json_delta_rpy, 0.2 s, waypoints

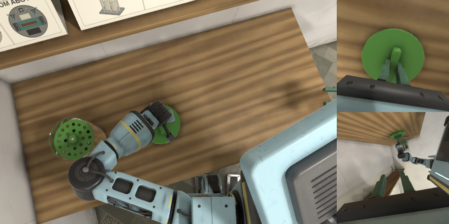R 400 -188 268, 7 99 -14, -100 7 0, 38. L 347 384 35, 0 0 -100, -29 96 0, 17. Base. Camera 184 354 1118, 19 0 -98, 0 -100 0

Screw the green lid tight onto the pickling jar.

{"right": {"position": {"x": -0.1, "y": -0.1, "z": 0.2}}, "left": {"position": {"x": 0.5, "y": 0.4, "z": 43.2}, "rotation": {"roll": 0.0, "pitch": -0.1, "yaw": 0.0}, "grip": 0.00}, "base": {"forward": -0.1, "left": 0.0, "turn_left": 0.0}}
